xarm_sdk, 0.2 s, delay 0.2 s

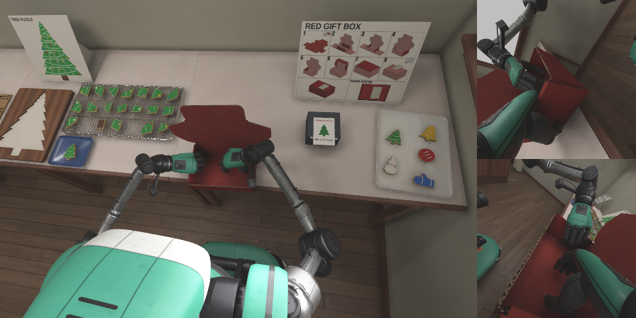R 461 -44 836, 0 1 -100, 5 100 1, 53, tips 15 13 124, 21 81 125, 4 81 125, -13 82 122, -27 84 109. L 473 117 823, 44 -8 -90, 4 100 -7, 4, tips 15 -40 123, 20 -59 124, 3 -58 125, -13 -58 121, -27 -58 109. Base. Camera 149 -210 1764, 36 16 -92, 13 -98 -12
right.set_servo_cartesian([461.2, -43.7, 836.2, 179.2, 0.2, 177.3])
right.set_gripper_position(470)
right.move_thumb(14.9, 13.1, 124.1)
right.move_index(20.8, 81.2, 125.2)
right.move_middle(3.8, 81.2, 125.3)
right.move_ring(-12.9, 81.8, 121.5)
right.move_little(-27.4, 84.3, 109.2)
left.set_servo_cartesian([473.3, 117.2, 823.3, -175.8, 26.0, 179.7])
left.set_gripper_position(32)
left.move_thumb(14.7, -39.7, 122.7)
left.move_index(20.5, -58.5, 124.5)
left.move_middle(3.4, -58.1, 125.2)
left.move_ring(-12.9, -57.8, 121.3)
left.move_little(-27.3, -58.3, 109.2)
base.move(0.0, 0.0, 0.0)

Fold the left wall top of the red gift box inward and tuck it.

right.set_servo_cartesian([460.3, -43.4, 835.7, 179.3, 0.2, 177.3])
right.set_gripper_position(476)
right.move_thumb(15.0, 12.6, 124.1)
right.move_index(20.7, 81.4, 125.2)
right.move_middle(3.9, 81.7, 125.1)
right.move_ring(-12.9, 81.6, 121.5)
right.move_little(-27.5, 84.3, 109.2)
left.set_servo_cartesian([472.4, 117.2, 816.9, -176.8, 26.2, 179.3])
left.set_gripper_position(0)
left.move_thumb(19.1, -65.2, 110.8)
left.move_index(20.1, -47.0, 120.1)
left.move_middle(4.1, -50.7, 122.0)
left.move_ring(-12.5, -54.6, 120.1)
left.move_little(-27.1, -58.5, 109.1)
base.move(-0.1, 0.1, 0.0)
